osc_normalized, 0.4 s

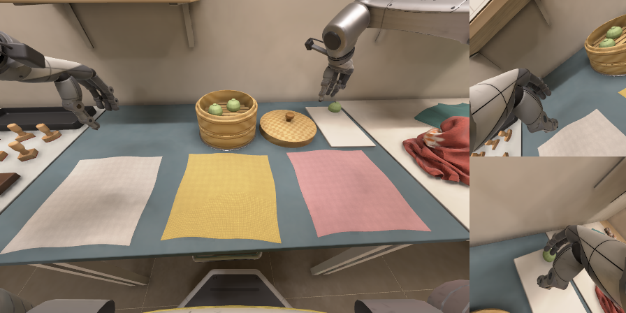R 725 -352 886, -1 1 -100, 62 -79 -1, 57, tips 13 14 134, 26 88 136, 7 88 136, -11 43 71. L 471 318 954, 10 0 -99, -99 0 -10, 55, tips 13 -15 134, 24 -86 136, 7 -86 135, -11 -87 131. Base. Head 0 46. Camera 135 1 1155, 69 0 -72, 0 -100 0

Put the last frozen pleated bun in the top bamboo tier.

[0.083, -0.352, -0.170, -0.007, -0.006, -0.131, -0.12, 0.000, 0.000, 0.000, 0.000, 0.000, 0.000, 0.000, 0.000, 0.000, 0.000, 0.000, 0.000, 0.000, -0.002, 0.001, 0.000, 0.000, 0.000, -0.06, 0.000, 0.000, 0.000, 0.000, 0.000, 0.000, 0.000, 0.000, 0.000, 0.000, 0.000, 0.000, 0.000, 0.000, 0.000, 0.000, 0.000]
